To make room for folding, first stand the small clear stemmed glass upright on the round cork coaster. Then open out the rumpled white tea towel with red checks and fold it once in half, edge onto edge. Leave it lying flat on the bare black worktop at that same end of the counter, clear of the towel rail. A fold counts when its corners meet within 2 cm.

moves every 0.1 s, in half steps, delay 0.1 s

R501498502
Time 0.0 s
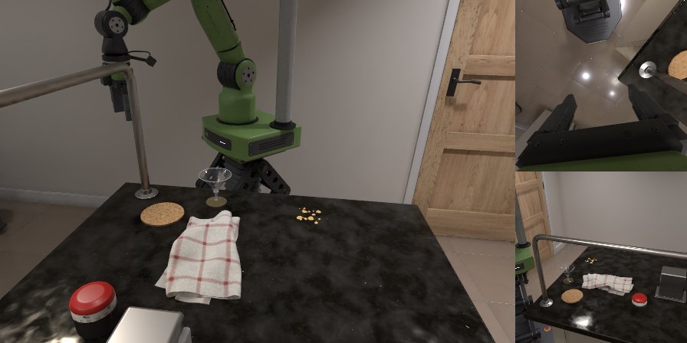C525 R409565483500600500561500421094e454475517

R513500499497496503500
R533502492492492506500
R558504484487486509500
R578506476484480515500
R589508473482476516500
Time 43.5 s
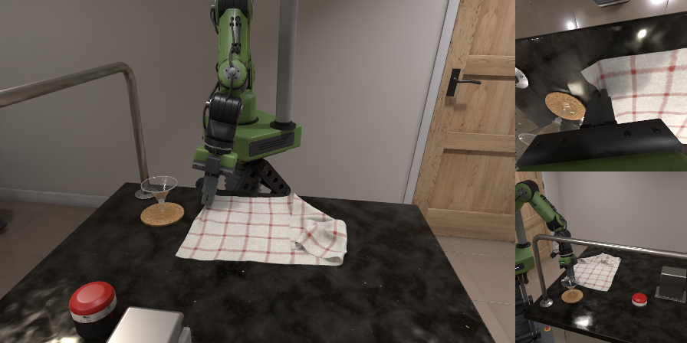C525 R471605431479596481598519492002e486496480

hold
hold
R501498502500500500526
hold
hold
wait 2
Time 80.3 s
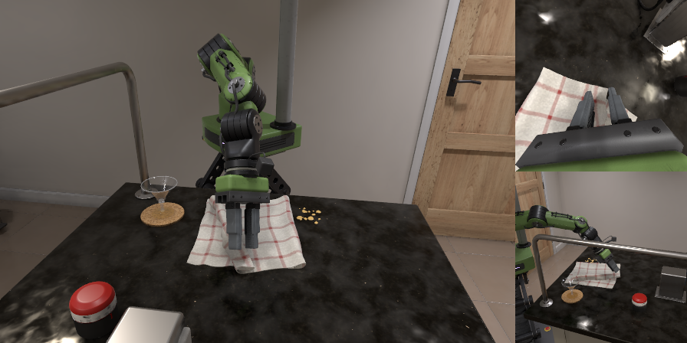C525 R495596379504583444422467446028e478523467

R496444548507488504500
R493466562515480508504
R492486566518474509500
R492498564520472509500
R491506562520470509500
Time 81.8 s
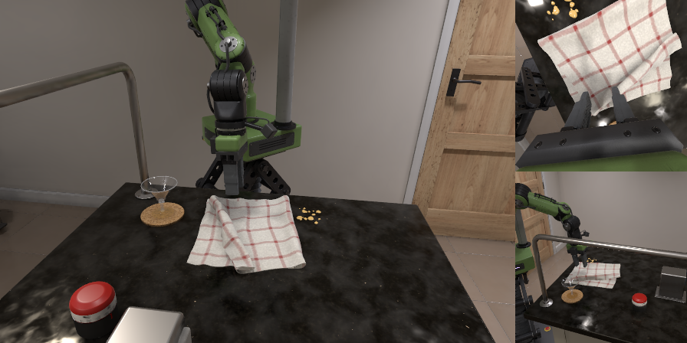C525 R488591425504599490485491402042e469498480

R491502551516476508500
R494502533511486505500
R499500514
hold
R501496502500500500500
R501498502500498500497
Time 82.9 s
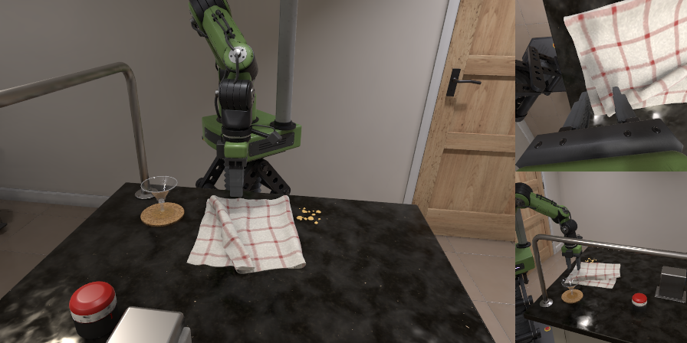C525 R490599434500600497499497400042e472499479

R511536507
R503518505498500500495
hold
R500500502500500500490
R500500502500500500490
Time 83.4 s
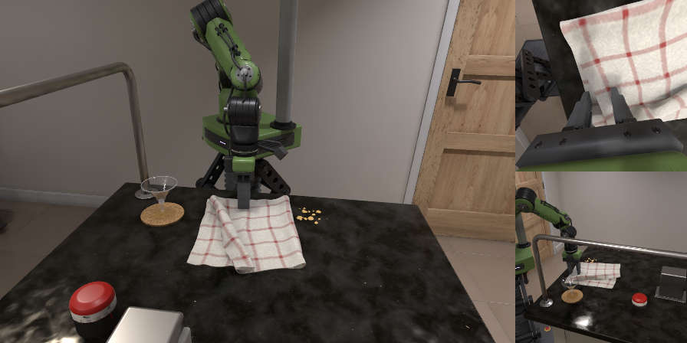C525 R493607435500600495499495400036e472503476

R500498502500500500490
R500498502498500500490
R500498500498500500492
R500498502500500500492
hold
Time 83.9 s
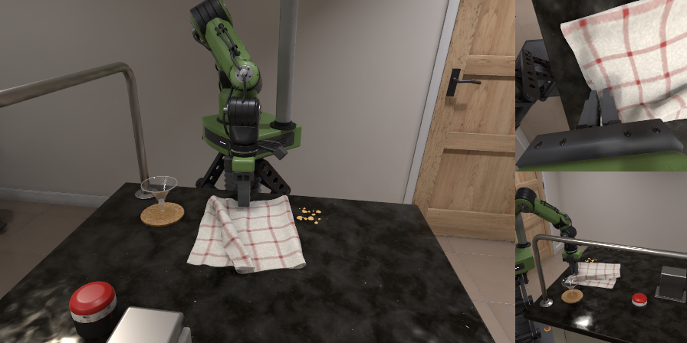C525 R493607435500600494499494400008e472503476

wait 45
R501500502500500500529
hold
hold
hold
hold
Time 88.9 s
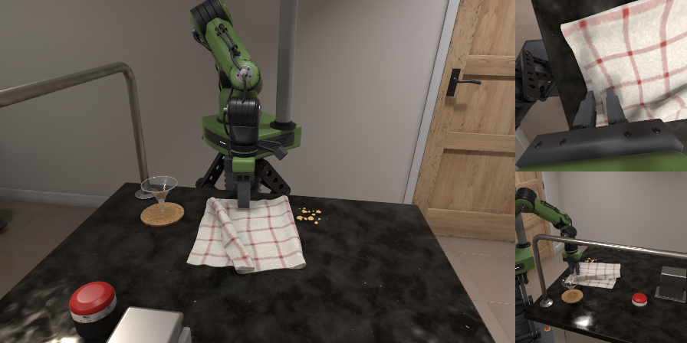C525 R494607435500600495499495400029e472503476

hold
R499498504
R499496504
hold
R500496502
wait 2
R501496504504500501500
R501496504510500501500
hold
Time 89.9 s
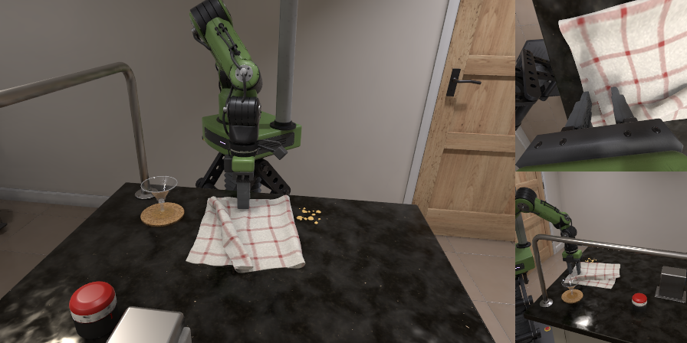C525 R493607435500600496499496400037e473503476

hold
hold
R501498504500500500490
R501498504500500500490
R501498502500500500490
R500496502
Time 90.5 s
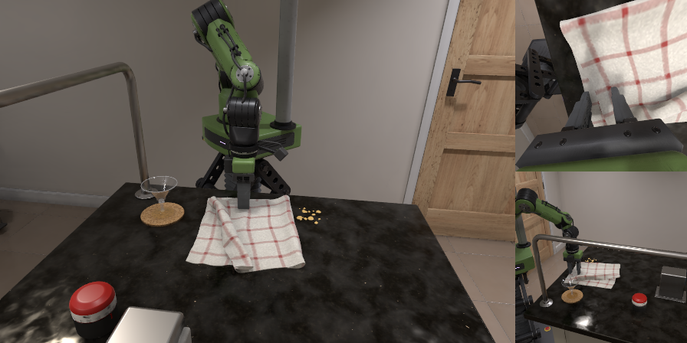C525 R493607435500600500499500400037e473504476

R500496502500500500490
R500496502500500500490
R501498502500500500490
R501498504500500500490
hold
R500496502500500500491
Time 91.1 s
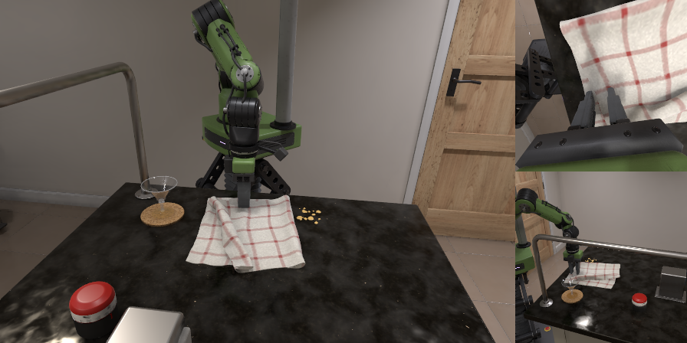C525 R494607435500600500499500400018e473504475

R500498502500500500491
hold
R500498502498500500495
hold
hold
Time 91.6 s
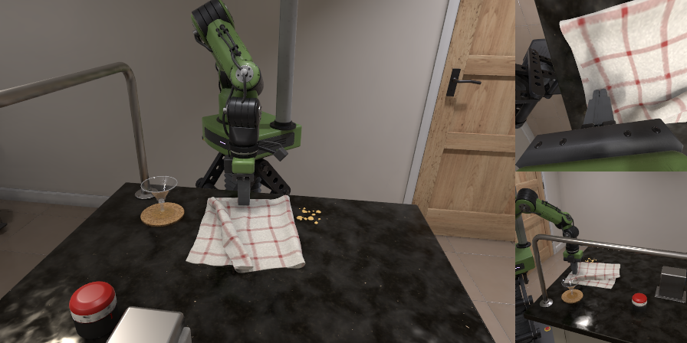C525 R493607435500600500499500400000e473504475

hold
R501496504500500500536
hold
hold
R501498502
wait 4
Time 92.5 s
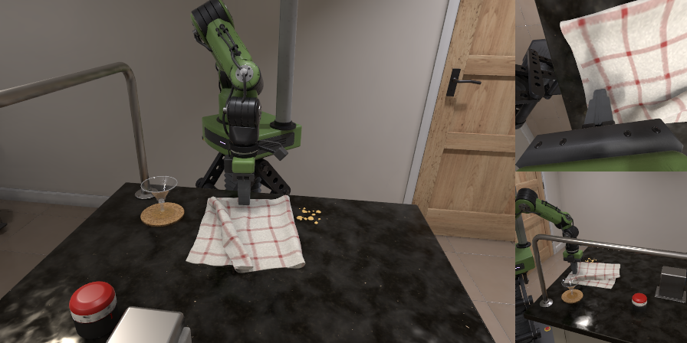C525 R494607435500600500499500400006e473504476

hold
hold
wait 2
R500498502
R499502504
hold
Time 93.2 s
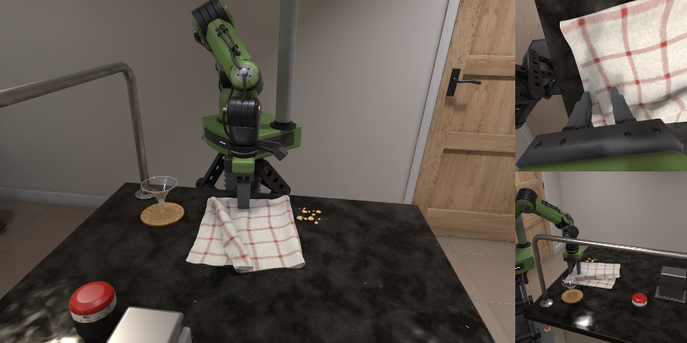C525 R493607435500600500499500400036e473504476

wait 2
R501498502500500500490
R501498502500500500490
R500498502500500500490
R499498504500500500490
R499498504500500500490
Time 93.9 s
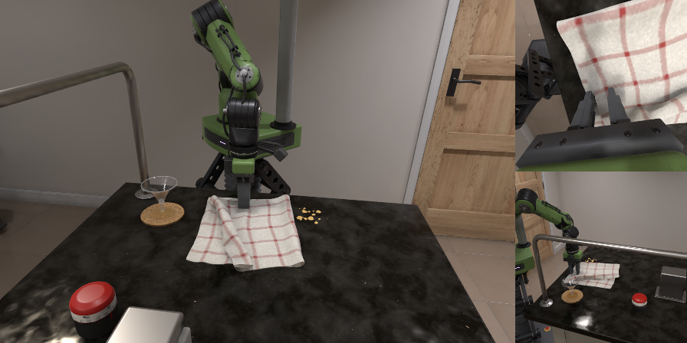C525 R493607435500600500499500400026e473504475

R501498502500500500490
R501498502500500500492
R501498502500500500494
hold
hold
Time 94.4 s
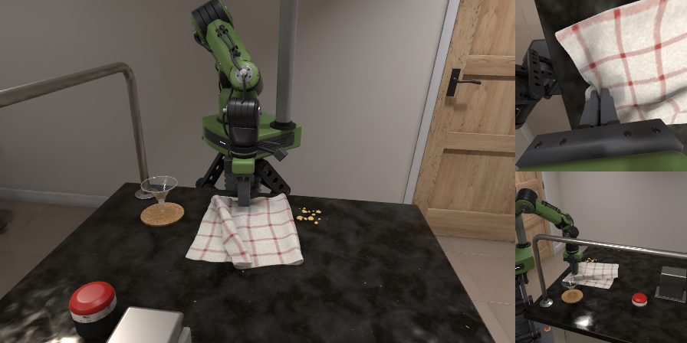C525 R493607435500600500499500400008e473504475

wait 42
R499500504500500502528
hold
R500498502500500500500
hold
hold
hold
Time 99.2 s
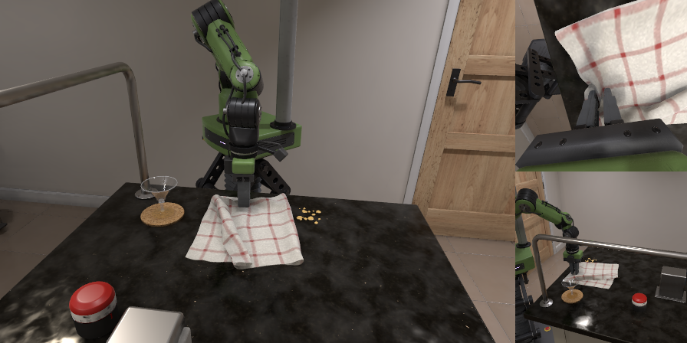C525 R493607435500600500499500400022e473504475

R501498504
hold
R501490502
R501474502
R499458504
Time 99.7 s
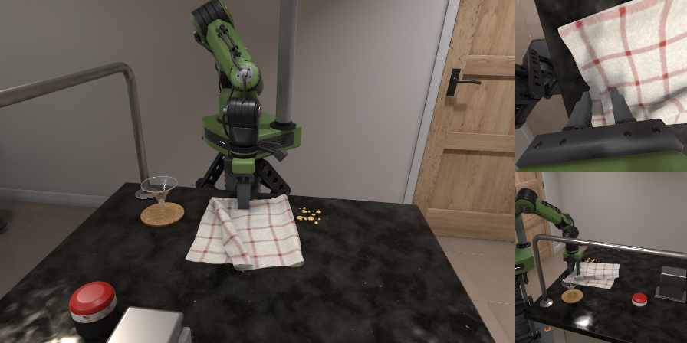C525 R493607435500600500499500400036e473504476

R495448503
R483454504
R466466504
R455478505
R457484506
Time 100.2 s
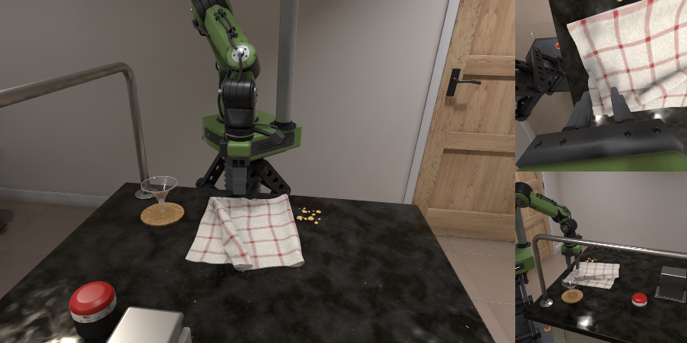C525 R490596435500600500499500400036e471497480

R470490505
R487494503
hold
hold
R501498502
